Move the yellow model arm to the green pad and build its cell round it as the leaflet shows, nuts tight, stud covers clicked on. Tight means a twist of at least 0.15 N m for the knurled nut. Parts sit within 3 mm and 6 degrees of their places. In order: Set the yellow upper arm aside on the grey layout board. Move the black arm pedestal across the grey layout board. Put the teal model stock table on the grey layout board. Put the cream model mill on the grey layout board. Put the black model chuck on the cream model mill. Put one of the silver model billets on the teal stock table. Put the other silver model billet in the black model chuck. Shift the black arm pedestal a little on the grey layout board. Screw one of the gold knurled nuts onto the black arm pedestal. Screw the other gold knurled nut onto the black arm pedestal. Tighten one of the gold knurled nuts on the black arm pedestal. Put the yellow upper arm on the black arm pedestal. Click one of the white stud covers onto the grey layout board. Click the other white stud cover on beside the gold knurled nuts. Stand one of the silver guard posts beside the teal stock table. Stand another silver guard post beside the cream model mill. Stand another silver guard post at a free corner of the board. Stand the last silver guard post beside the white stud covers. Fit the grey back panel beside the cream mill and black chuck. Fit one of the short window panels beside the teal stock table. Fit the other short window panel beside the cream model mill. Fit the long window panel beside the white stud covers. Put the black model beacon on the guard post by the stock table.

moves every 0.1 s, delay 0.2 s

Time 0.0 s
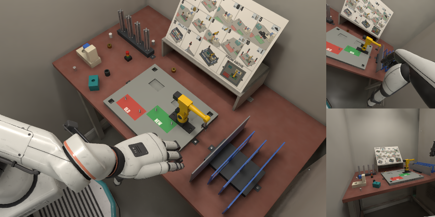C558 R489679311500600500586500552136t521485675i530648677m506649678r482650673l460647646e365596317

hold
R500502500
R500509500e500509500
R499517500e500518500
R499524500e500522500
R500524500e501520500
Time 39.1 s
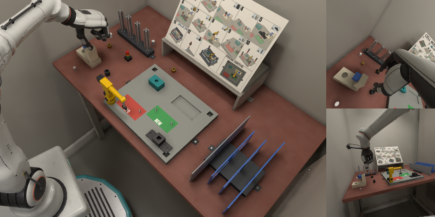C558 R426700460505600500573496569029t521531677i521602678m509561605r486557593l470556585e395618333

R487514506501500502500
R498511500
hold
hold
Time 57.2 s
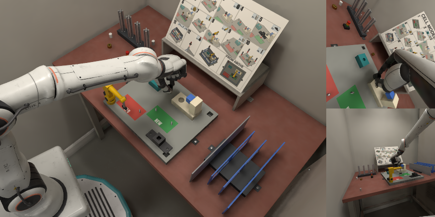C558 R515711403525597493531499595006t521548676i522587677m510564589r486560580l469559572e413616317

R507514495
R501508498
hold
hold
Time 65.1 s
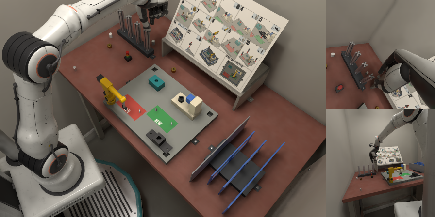C558 R485693486507600500524499597007t522546675i522587677m509562604r486557593l470555584e425621361

R478513554501482503500t501512497i502487496l501501496
R480524551502482502500t500494502i499507502m500500503r500500503l500500502
R482536546502482502500t499489503m500500503r500500503l500500503
R484542541502483503500m500500503r500500503l500500503
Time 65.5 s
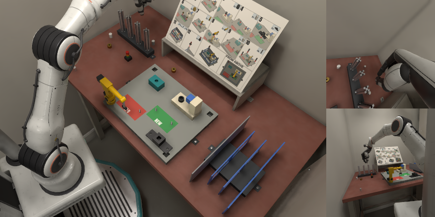C558 R476698506504600500501500600000t522554674i524578675m509561601r486557590l470556581e432635381

R486544535501486503500m500500502r500500501l500500502
R489540528501490502500
R494532516502494501500
R498523506502497501500
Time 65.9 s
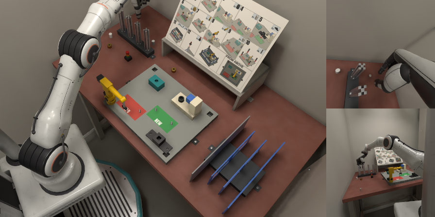C558 R470719523501600499478501598010t521544677i522589678m509562606r486557593l470556585e437655397

R500512500
hold
R500498499501500500500
hold
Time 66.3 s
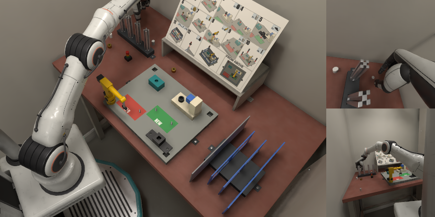C558 R469724524500600500476500597011t521543677i522589678m509562606r486557593l469556585e438658399

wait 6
R500498498
hold
hold
hold
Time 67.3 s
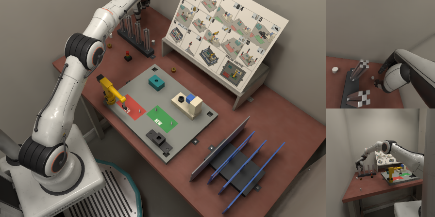C558 R470723524500600501476499597011t521543677i522589678m509562606r486557593l469556585e438658399

R496509497
R492518496
R493521496
R496517498
R498510498
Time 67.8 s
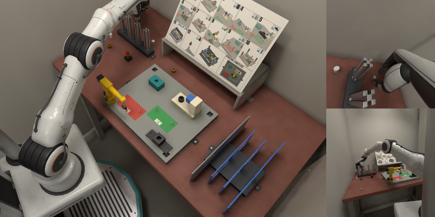C558 R468729524500600501476499597011t521543677i522589678m509562606r486557593l469556585e437656398

hold
hold
R500498499
hold
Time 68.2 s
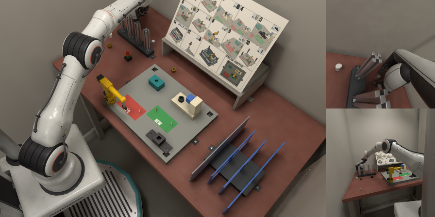C558 R467733524500600501476499597011t521543677i522589678m509562606r486557593l469556585e437656398

Rt500504500i500497500
Rt500506500i500494500
hold
Rt500505500i501494500
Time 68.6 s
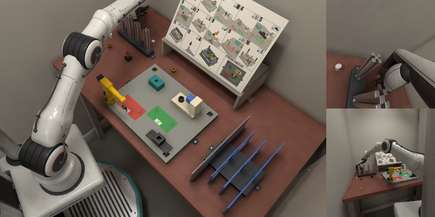C558 R467733524500600501476499597006t522546677i522587678m509562606r486557593l469556585e437656398

Rt500504500i501494500
Rt500504500i501494500
Rt500502499i500496499m500500499l501500499
Rt500506498i501493497m500500496r500500497l501500497
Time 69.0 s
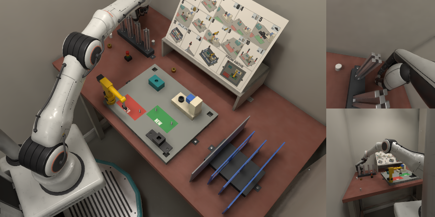C558 R467732524500600501476499597001t522550677i523582679m509562606r486557593l469556585e437656398

Rt501509496i502492496m500499495r500500496l501501496
Rm500500495r500500496
Rt501510497i501491497m500500495r500500496l501501496
Rm500500495r500500496
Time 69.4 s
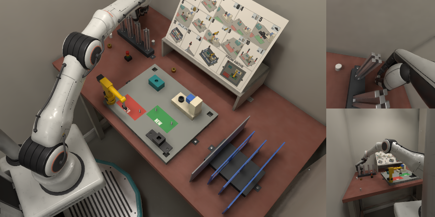C558 R467733524500600501476499597000t522550676i523581678m509561602r486557590l470556582e437656398

R500496499m500500496r500500496l500501497
R500487499m500500496r499501496l500501497
R500475498500502500500m500500496r499501496l500501497
R500457497501506500500
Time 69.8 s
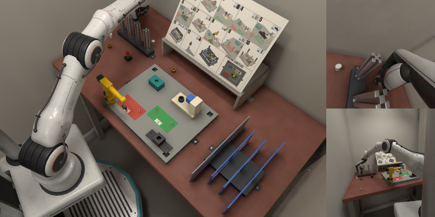C558 R467731524500600501476499597000t522551676i523581678m509562596r486557585l470558577e437656398

R500445493500509500500m500500496r500501497l500501497
R504439481500512500500
R508445468500513499500m500501497r500502498l500501497
R512456457500514499500
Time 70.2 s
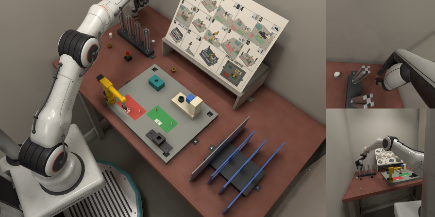C558 R468710520500600502489498599000t522551676i523581678m509562591r486558581l469559574e434646392

R513468451499514500500m500502498r499502499
R515477444499515500500
R517480438499516500500
R517485435498517500500
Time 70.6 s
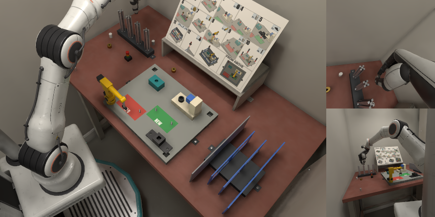C558 R473696503500600502508498600000t522551676i523581678m510564589r486560580l469559572e428628372

R519490433498518500500
R519497433498518500500
R518504434498517500500
R518512433497517500500
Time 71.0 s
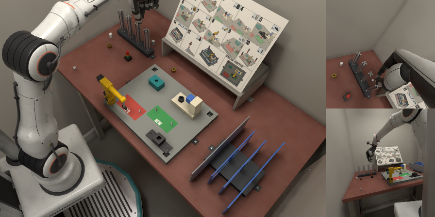C558 R482690473500600503537497593000t522551676i523581678m510564589r485560580l469559572e419617350

R517519436497516500500
R517526437498515500500
R517528440498514499500
R516531445498513499500
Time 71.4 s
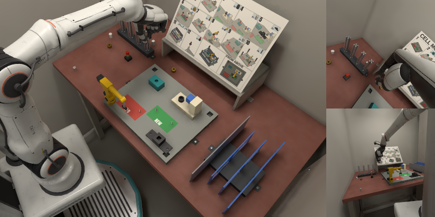C558 R488696448500600503556498583000t522551676i523581678m510564589r485560580l469559572e410614334

R513532452498510500500
R509530466497507500500
R505526482498504499500
R502517493498502499500
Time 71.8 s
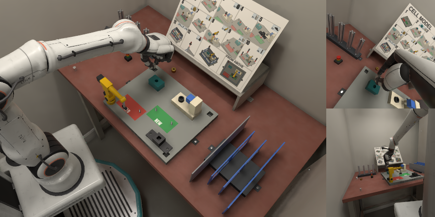C558 R494709426500600503570498571000t522551676i523581678m510564589r485560580l469559572e405613328

R500508497
hold
hold
hold
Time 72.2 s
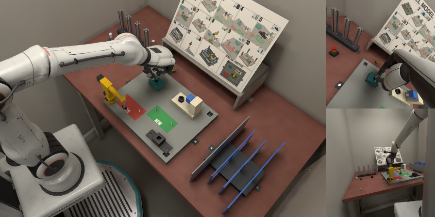C558 R495715424501600501572499569000t522551676i523581678m510564589r485560580l469559572e406613329

hold
hold
R501500500
hold
hold
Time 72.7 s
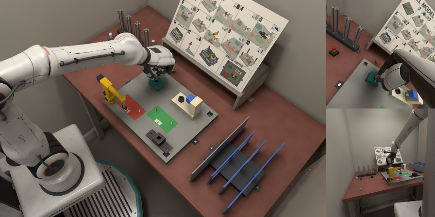C558 R495715424501600500572499570000t522551676i523581678m510564589r485560580l469559572e406613329

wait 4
R500501499
R500503499
R499505498
R499505498501500499500
